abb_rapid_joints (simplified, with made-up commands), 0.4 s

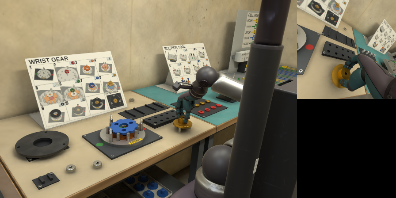R joints 106 74 127 127 -84 86 52, 359 -184 907, 0 0 -100, 91 -42 0, 31, tips 15 23 124, 24 69 125, 6 69 125, -10 41 57, -21 40 52. Torso joints 499. Base. Camera -242 604 1338, 68 -65 -34, -68 -73 5
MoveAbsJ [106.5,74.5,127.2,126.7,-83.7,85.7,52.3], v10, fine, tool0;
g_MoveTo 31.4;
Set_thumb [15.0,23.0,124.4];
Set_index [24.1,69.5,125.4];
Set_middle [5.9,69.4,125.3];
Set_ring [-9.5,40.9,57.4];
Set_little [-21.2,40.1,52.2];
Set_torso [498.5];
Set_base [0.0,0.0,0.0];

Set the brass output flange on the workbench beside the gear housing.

MoveAbsJ [99.8,68.7,135.5,116.4,-73.8,90.0,43.7], v200, fine, tool0;
g_MoveTo 16.4;
Set_thumb [17.0,48.7,116.4];
Set_index [22.0,54.9,121.4];
Set_middle [5.8,56.8,120.9];
Set_ring [-10.5,41.8,56.6];
Set_little [-21.2,41.1,51.4];
Set_base [-0.1,0.0,0.0];
